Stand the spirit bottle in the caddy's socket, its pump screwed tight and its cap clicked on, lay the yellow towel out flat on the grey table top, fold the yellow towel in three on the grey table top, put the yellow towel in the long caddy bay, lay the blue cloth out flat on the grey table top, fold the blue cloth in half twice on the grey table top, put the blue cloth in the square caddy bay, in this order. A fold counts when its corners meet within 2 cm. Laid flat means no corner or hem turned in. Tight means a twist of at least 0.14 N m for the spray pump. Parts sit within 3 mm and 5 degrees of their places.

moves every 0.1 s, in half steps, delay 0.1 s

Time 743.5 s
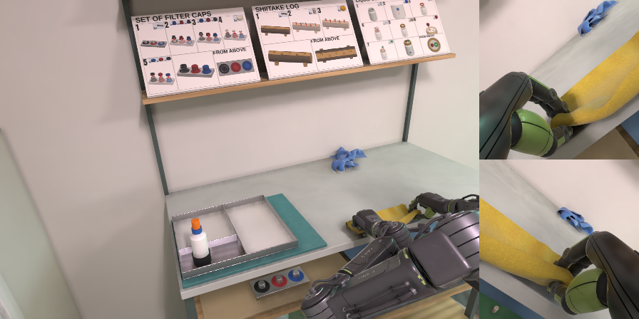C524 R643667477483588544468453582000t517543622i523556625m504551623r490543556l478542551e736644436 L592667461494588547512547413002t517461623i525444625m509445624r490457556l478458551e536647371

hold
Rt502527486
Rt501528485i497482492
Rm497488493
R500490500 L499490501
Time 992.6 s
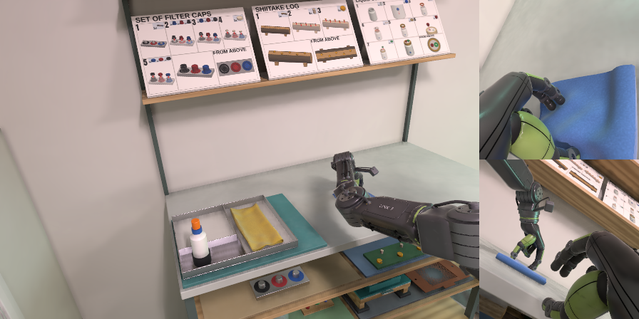C524 R637662457461549578481413546035t514522624i524572625m506572626r490540566l479539560e737665397 L604668521501600501440501420060t515490625i524416626m506416625r490459560l479460554e571620429

Lr500500502
Ll500500502
Lt500500499r500500502
hold
L500502492
L503502483t500499500i500501500m500502500l501501501
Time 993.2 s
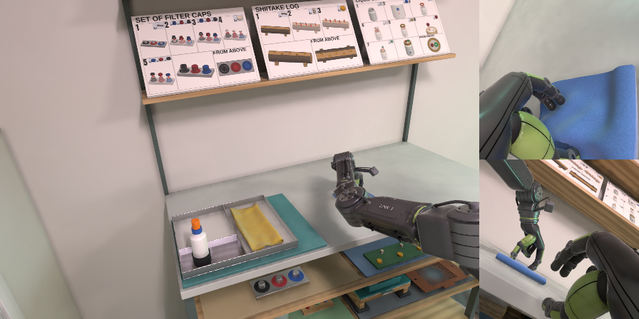C524 R637662457461549578481413546035t514522624i524572625m506572626r490540566l479539560e737665397 L604668521501600501440502420060t515490624i524416626m506416625r490459564l478460557e571620429

L506500475r500501501
L509502466500500500500
L511502462i500501500
L512502461
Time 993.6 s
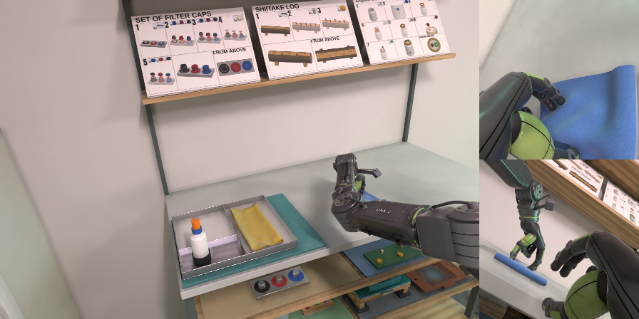C524 R637662457461549578481413546035t514522624i524572625m506572626r490540566l479539560e737665397 L605668516501600502440502420058t515490624i524417626m506417625r490460565l479461558e567622426

L512502461
L512502461i500501500m500501500
L512502461
L512502461
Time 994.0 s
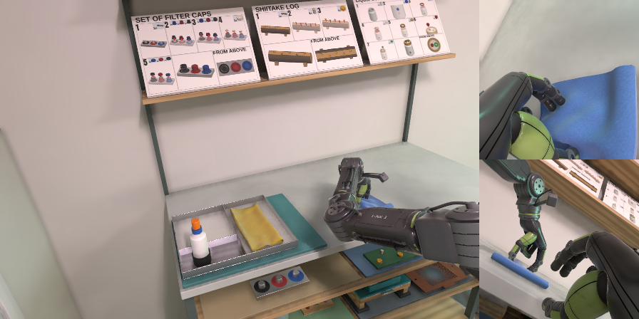C524 R637662457461549578481413546035t514522624i524572625m506572626r490540566l479539560e737665397 L608668509501600502440502420058t514489624i524417626m506417625r490460565l479461558e561626421

L512502461m500501500
L512502461
L512502461
L511502459m500501500
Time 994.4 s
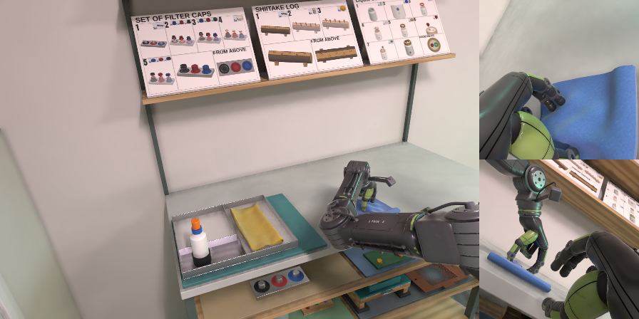C524 R637662457461549578481413546035t514522624i524572625m506572626r490540566l479539560e737665397 L610668501501600502440502420057t514489624i524418626m506418625r490460565l479461558e557628417

L513502459
L512502461
L512502461i500501500
L512502461t501499501
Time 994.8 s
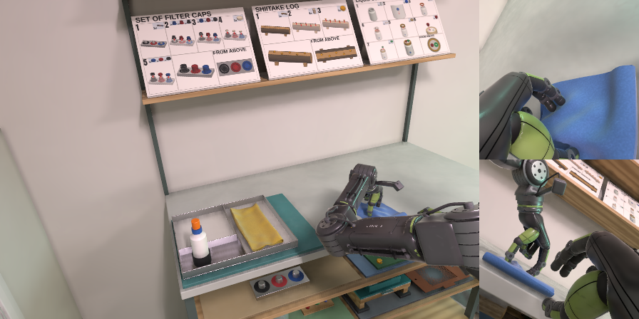C524 R637662457461549578481413546035t514522624i524572625m506572626r490540566l479539560e737665397 L613668493501600502440502420057t514489624i524418626m506418625r490460565l479461558e554630413

L512502461
L512502461
L510502468t501500500
L509502475m500501500
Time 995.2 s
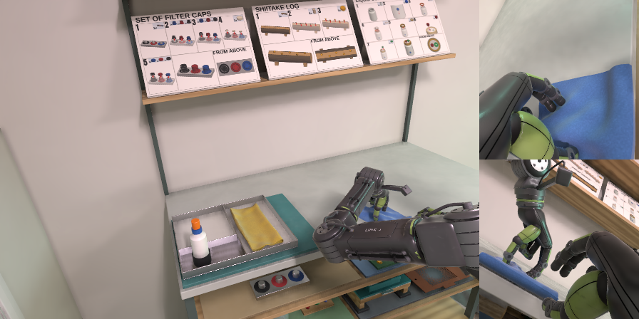C524 R637662457461549578481413546035t514522624i524572625m506572626r490540566l479539560e737665397 L615668485501600502440502420055t514488625i524418626m506418625r490460565l479461558e551632409

L505502482i500501500
L502502490
Lt501500500m500501500
hold
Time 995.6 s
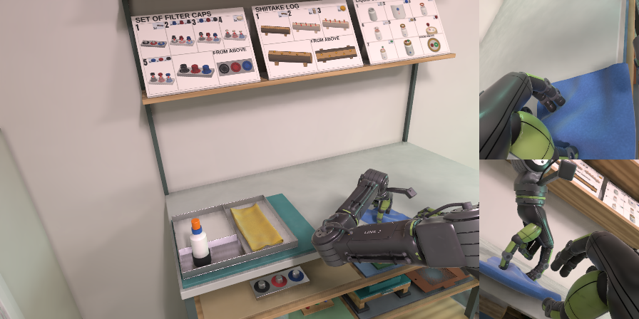C524 R637662457461549578481413546035t514522624i524572625m506572626r490540566l479539560e737665397 L616668482501600502440502420054t514488624i523419626m506419625r490460565l479461558e550633408

hold
Li500501500
L501498499
hold
L500498500m500501500
hold
L500496500t501501500i500499500m500499500
Lt500505500i500495500m500495500r500500501l500500501
L501498501t500510500i500490500m500489500
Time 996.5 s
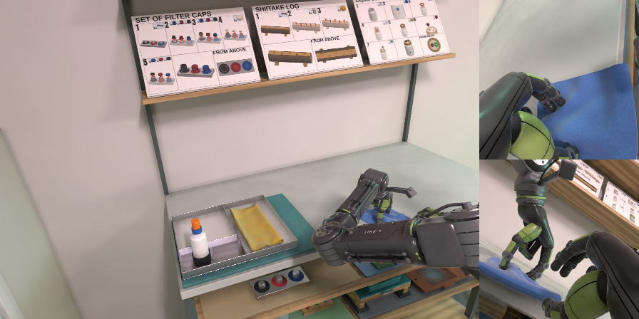C524 R637662457461549578481413546035t514522624i524572625m506572626r490540566l479539560e737665397 L616668482501600502440502420055t515488624i523419626m506419625r490460565l479461558e550632408

L501498501t500512500i500487500m500487500r500500501
L501496501i500492500m500491500
Lt500506500i500495500m500494500
hold
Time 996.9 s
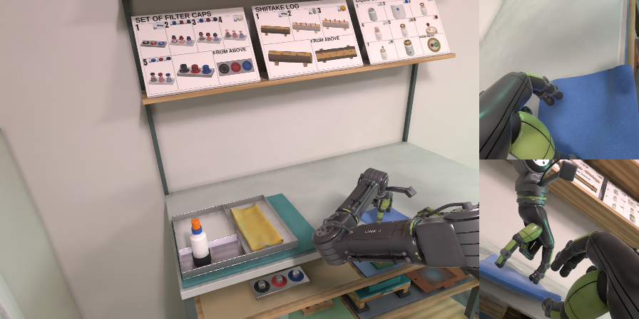C524 R637662457461549578481413546035t514522624i524572625m506572626r490540566l479539560e737665397 L617668483501600502440502420080t515500624i524406626m506406625r490460566l479461559e550632408

L500498500
hold
L501496499
hold
hold
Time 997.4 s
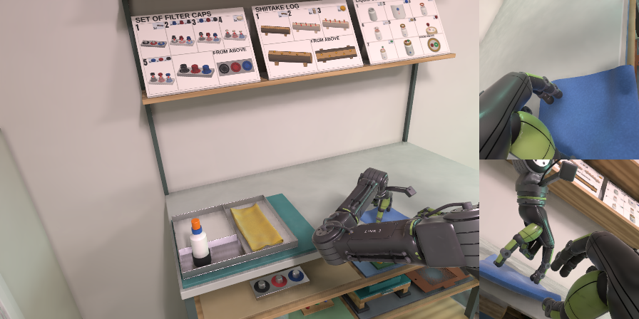C524 R637662457461549578481413546035t514522624i524572625m506572626r490540566l479539560e737665397 L617668483501600502440502420084t515503624i524404626m506404625r490460566l479461559e551632409

hold
R497496497 L497480497499498499500
R494494497 L493464493501496499500i500499500
R493494496 L482456490506490497500t501495501i500501500m500503500
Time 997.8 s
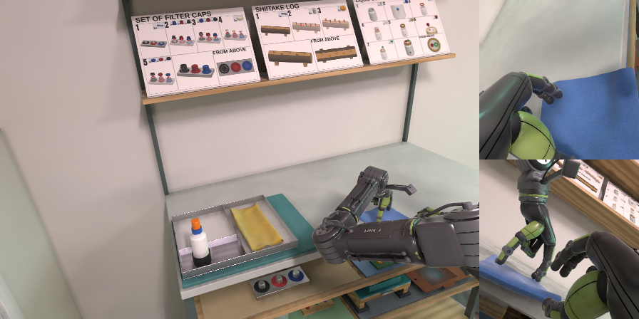C524 R637662457461549578481413546035t514522624i524572625m506572626r490540566l479539560e736665397 L616665483501600501440502420084t515503624i524404626m506404625r490460566l479461559e550632409

R493498496i500501500m500501500 L466458482507486496500t500496500i500504500m500504500
R494500497499502499500 L443460469509482494500t500497500i500501500m500502500
R494500500t500499500 L421466459510478493500t500492500i500503500m500504500r500499498l500499498
R493500498 L415476452510476493500t500501500i500499500m500501500r500500501l500500501
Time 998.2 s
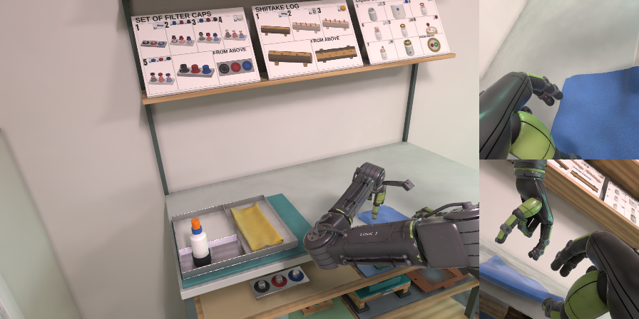C524 R635662457462550578481414547036t514522624i524573625m506573626r490540566l479539560e735666396 L607656478504600508450509414077t515498625i524406626m506407625r490460566l479461559e544630403

R493502498t501498500i500501500m500501500 L419486451510476496500t500495500i500503500m500504500r500500499l500500499
R494502500 L423494452511476497500t500500499i500503499m500502500r500500501l500500501
R494502500i500501500 L427496454513478496500t500498499m500503500
R492502500501500499500 L427498451513478496500i500499500m500501500
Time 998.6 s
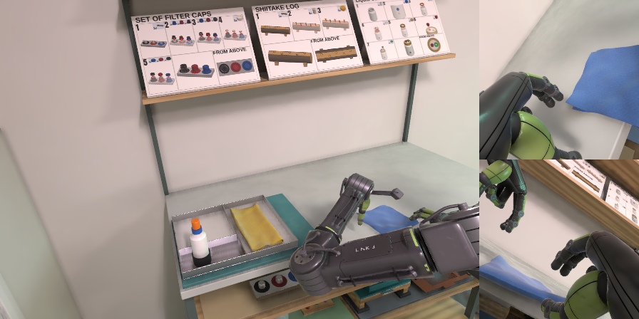C524 R634663457462550578481414547039t515520624i524574625m506574626r490540566l479539560e733667396 L589654468506598517467518407069t515494624i523410625m506411625r490460565l479461559e532628383

R492502500t500499500i500501500m500501500 L427500448511478497500t500494501i500503501m500505500r500500499l500500499
R492500500 L429500446511478497500t500498500i500502500m500501500r500500501l500501500
R492500500t500499500i500501500 L430498445514476497500t500495500i500505500m500502500r500500499l501500500
R490502501500502500500 L433498442514476497500t500501500m500501500r500500501l500500501
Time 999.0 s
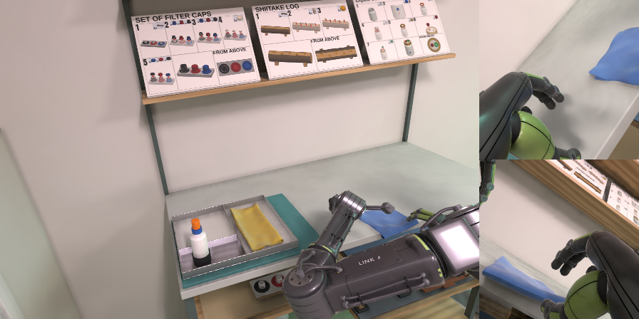C524 R631663457462550578481413546040t515519624i524575625m506575626r490540566l479539560e731667396 L573654457504596528484528405064t515491624i523412625m506414625r490460566l479461559e525621361

R491502503t500499500i500501500m500501499 L436500442513478499500t500496500m500504500r500500499l500499500
R493502501500500500500 L444502445514482500500t500501500i500503500m500502500r500500501l500500501
R493504501m500501500 L454504450514484500500t500495500m500502500r500500499l500500499
R493504501t500499500i500501500m500501500 L461508451513484502500t500499500i500501500r500500501l500501500
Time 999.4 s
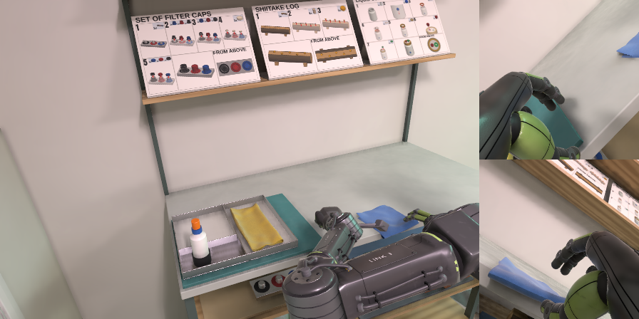C524 R629664457463550578481413546042t515518624i524576625m506575625r490540566l479539560e728668396 L559654445500592539498539408059t515489624i523416625m506416625r490460566l479461560e523603341

R491504503 L461512451513484502500t500494500i500502500m500503500r500500499l500500499e506420475
R491502503501500499500 L458514448514484500500t500501500m500501500r500500501l500500501
R490502501t500499500m500501500 L456516446516482502500t500498500m500501500
R490504501 L459524437518480502500t500502500i500502500
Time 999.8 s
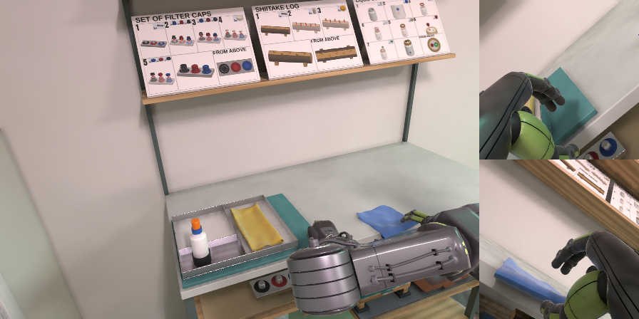C524 R627665458463550579480413545043t515518624i524576625m506576625r490540566l479539560e726669396 L550657434494588547509548413054t515486624i523418625m506418625r490460566l478461560e524585335

R489506503t500499500i500501500 L461530434520478503500t500498500i500501500m500501500l501500500
R487504504 L469534433520478503500t500501500i500502500
R487504504 L478538437521478505500m500501500
R489504503499502499500 L487540443520480506500t500501500
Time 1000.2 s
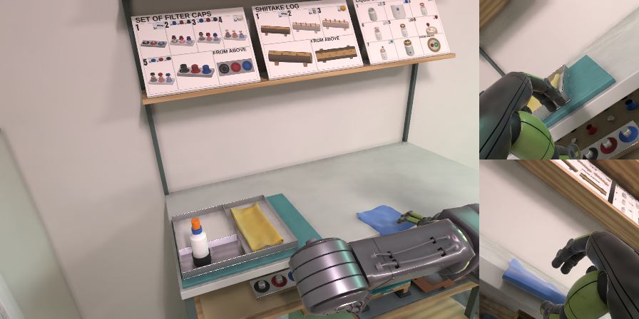C524 R624666458463549579480413545045t515517624i524577625m506577625r490540566l479539560e723670396 L541663420484580558521560423052t515486624i523419625m506419625r490460566l479461560e525582333

R491504503t500499500m500501500 L492540452517482506500
R493504504 L498534463513486504500
R496504504501500499500 L500522477508490503500
hold
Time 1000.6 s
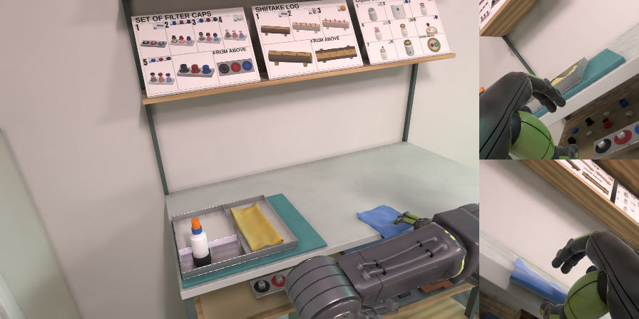C524 R622667458465550579480413546046t515516624i524577625m507578625r490540566l479539560e720671396 L539671410474572565527570434052t515487624i523420625m506419625r490460566l479461560e524592335

hold
L501498501499500501500
hold
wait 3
R503500503 L501500507
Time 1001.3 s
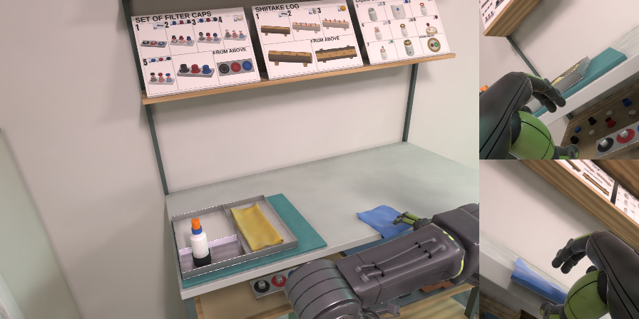C524 R622667458465550579479413545046t515516624i524577625m507578625r490540566l479539560e720671396 L539671410472571565528570434052t515487624i523420625m506419625r490460566l479461560e524594335

R503500506
L501500504
hold
hold
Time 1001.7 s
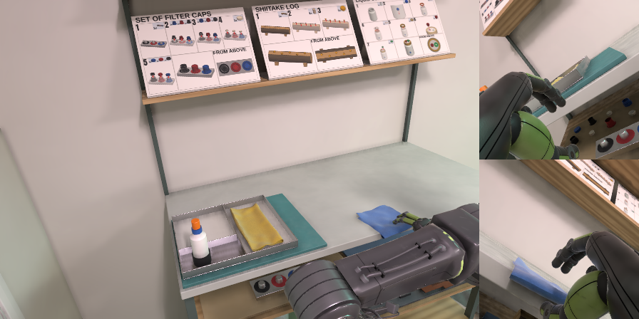C524 R622667459465550579479413545046t515516624i524577625m507578625r490540566l479539560e720671397 L539672411472571565527570434052t515487624i523420625m506419625r490460566l479461560e524595335

hold
R501502501
R501504504t500499500i500501500
R498504507
R497504511499502501500
R497504511i500501500m500501500
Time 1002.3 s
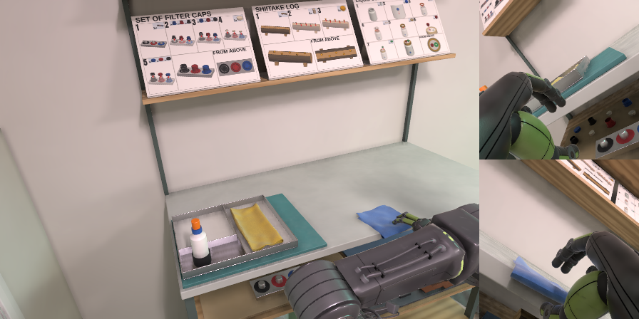C524 R622668459465550579479413545047t515516624i524578625m507578625r490540566l479539560e720671397 L539672411472571565527570434052t515487624i523420625m506419625r490460566l479461560e524595335

R497504511
R497502511t500499500
R497502511
R496502510
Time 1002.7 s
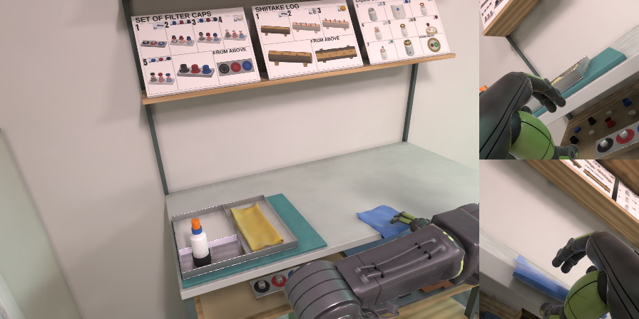C524 R621669462465550579480413546048t515515624i524579625m507579625r490540566l479539560e718671398 L539672411472571565527570434052t515487624i523420625m506419625r490460566l479461560e524595335

R493502510
R494500511
R496500513
R497500511
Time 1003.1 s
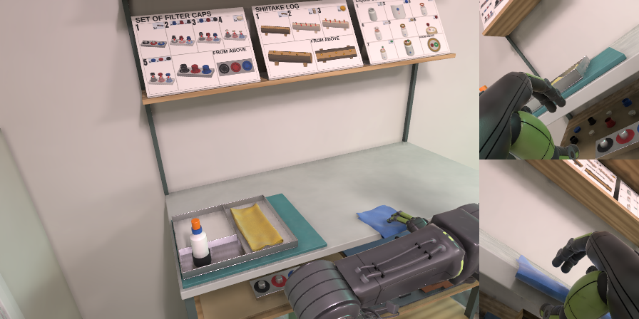C524 R619670464465550579480413546049t515515624i524579625m507579625r490540566l479539560e717671399 L539672411472571565528570434052t515487624i523420625m506419625r490460566l479461560e524595335

R497498508
R498494510
R498492510
R500488508
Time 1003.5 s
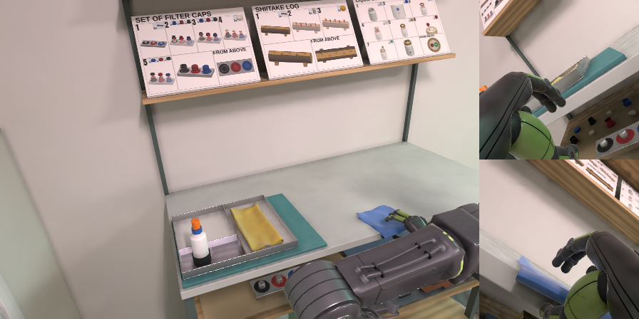C524 R618669466465550579480413546049t515515624i524579625m507579625r490540566l479539560e716672400 L539672411472571565527570434052t515487624i523420625m506419625r490460566l479461560e524595335

R500488508t500501500
R500488506t500504500i500499500m500499500e498496510
R500488503t501509500i500496500m500496500r500500498l500500498
R501488501t500503500i500498500m500499500r500501500l500501500
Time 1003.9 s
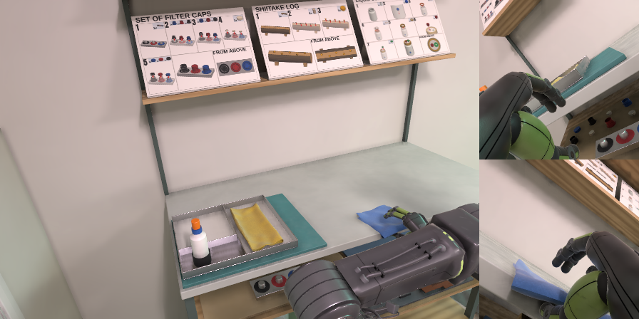C524 R618667467465550579480413546048t515516624i524578625m507579625r490540566l479539560e715671402 L539672411472571565527570434052t515487624i523420625m506419625r490460566l479461560e524595335

R503488500t500507499i500496499m500496499r500500499l500501499
R501486501t501513498i499493499m500494499r500500497l500500497
R501486504t501512498r500500497l501500497
R501486507t501512498i500495500m500495499r500500497
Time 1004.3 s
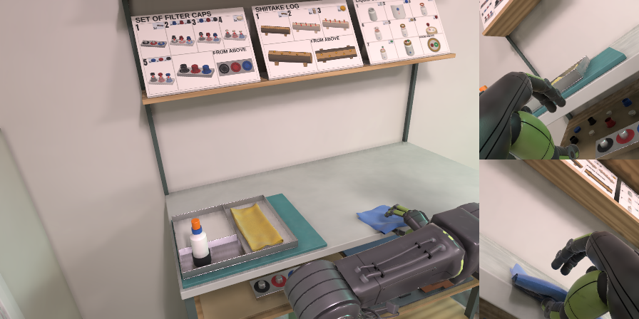C524 R618665467465550579480414546036t515522624i524573624m507574624r490540564l479540558e715671402 L539672411472571565527570434052t515487624i523420625m506419625r490460566l479461560e524595335

R500490506t499494501i501502501m500501501r500500503l500500503
R499492504r500500502
R498494507t499491502r500500502l500500502
Rr500500502l500500501
